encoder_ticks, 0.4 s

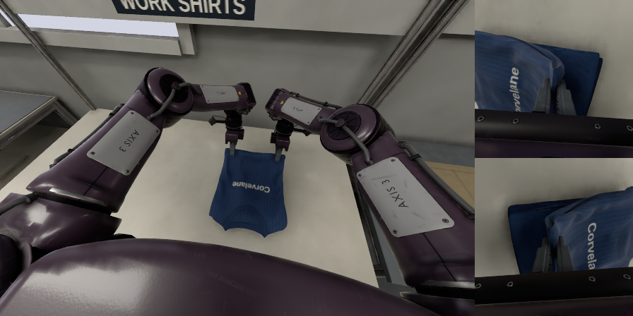R joints 91 -10 -144 33 -70 56 43, 574 -80 147, -29 -1 -96, -96 -3 29, 8. L joints 95 0 -138 46 -68 48 48, 567 121 148, -28 -1 -96, 96 3 -28, 8. Torso joints 821. Base. Head 11 54. Camera 130 14 722, 57 11 -81, 19 -98 0
3083,1930,409,2422,1248,2689,2536,8,3131,2048,475,2571,1276,2598,2599,8,821,0,0,2048,2173,2662

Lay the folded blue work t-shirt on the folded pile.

3030,1922,409,2370,1304,2635,2563,5,3068,2032,487,2492,1305,2543,2587,6,821,0,0,2048,2173,2662
